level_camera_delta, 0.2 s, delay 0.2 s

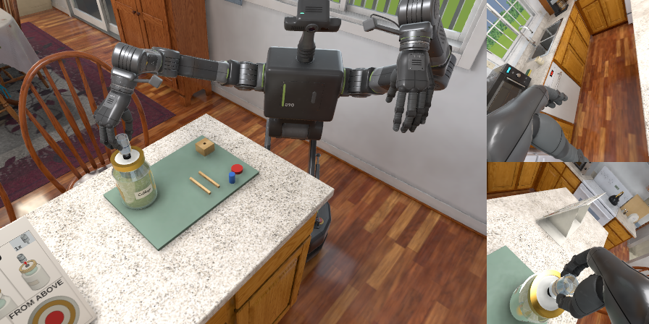R -335 589 717, 0 100 0, -52 0 -86, 25, tips 15 25 124, 24 66 125, 7 66 125, -10 43 56, -22 42 51. L 357 455 664, 0 100 0, 12 0 99, 96, tips 15 12 123, 21 -106 124, 4 -106 125, -13 -107 122, -28 -104 102. Base. Camera 832, 0 68 73, 100 0 0

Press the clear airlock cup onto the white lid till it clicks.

R500510500500500500485t503524492i498487496m500489496r500500500l501499501 L500500500500500500500 B500500500
